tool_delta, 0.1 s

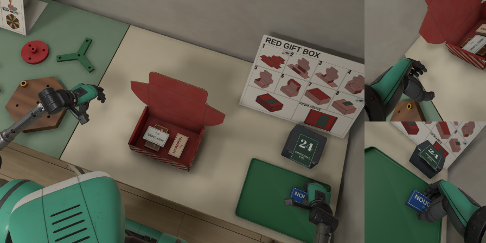R 460 1207 235, 0 100 0, 39 0 92, 46, tips 15 14 125, 21 75 126, 4 75 125, -13 75 122, -28 75 109. L -286 1094 525, 0 100 0, -59 0 -81, 62, tips 15 -9 125, 21 -85 126, 4 -86 125, -13 -86 122, -27 -88 109. Base. Camera 1226, 2 92 40, 100 -2 0

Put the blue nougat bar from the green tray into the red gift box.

R500500502500500500486t500508499i500499499m500502500r500499499l500500500 L500500500500500500501t500500500i500501500m500500500r500500500l499501500 B500500500
